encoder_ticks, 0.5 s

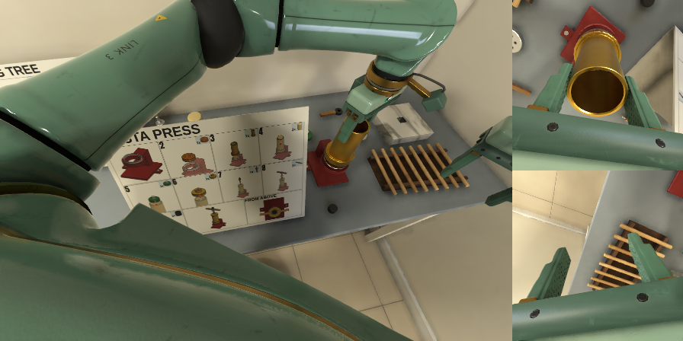R joints 115 55 -109 113 -112 99 -133, 444 -260 222, 0 0 -100, 37 93 0, 69. L joints 98 0 -93 68 126 -106 161, 513 -45 197, 0 0 -100, -86 51 0, 58. Torso joints 332. Base. Camera 130 28 551, 46 21 -86, 42 -91 0
3361,2671,806,3335,770,3176,539,69,3167,2045,992,2818,3482,837,3881,58,332,0,0,2048

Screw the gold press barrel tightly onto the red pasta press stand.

3362,2672,806,3336,770,3175,540,69,3156,2043,989,2816,3469,846,3878,48,332,0,0,2048
